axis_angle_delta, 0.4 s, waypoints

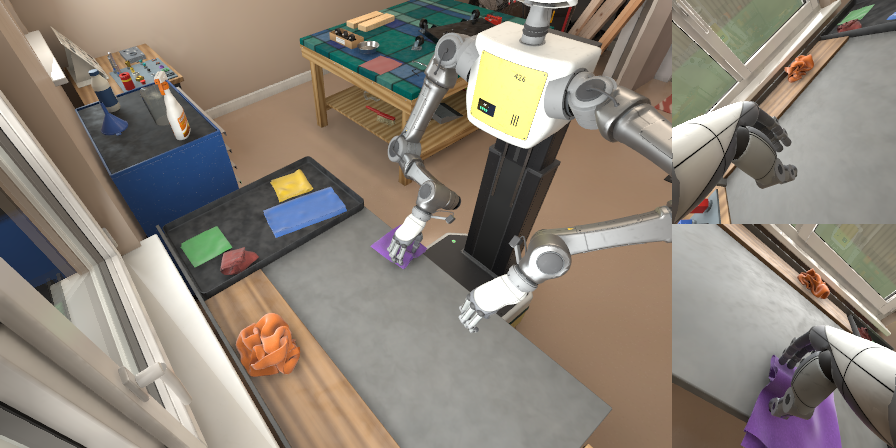R 504 24 18, 2 0 -100, 100 1 2, 56, tips 13 15 134, 25 86 136, 6 89 135, -11 83 132. L 616 375 201, 0 0 -100, -94 33 0, 30, tips 15 -28 135, 24 -74 136, 6 -74 135, -11 -74 132. Base. Camera 1142 609 1061, -37 -59 -72, -81 59 -7

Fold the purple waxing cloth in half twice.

right position: 0.0 -0.1 1.5; rotation: 0.02 -1.00 -0.05 0.5; gripper: 5.4; thumb: 0.0 0.1 0.0; index: 0.0 0.0 0.0; middle: 0.0 -0.2 0.0; ring: 0.0 -0.2 0.0
left position: 0.0 0.0 0.0; gripper: 3.1; thumb: 0.0 0.0 -0.1; ring: 0.0 0.1 0.0
base: -0.1 0.1 0.0
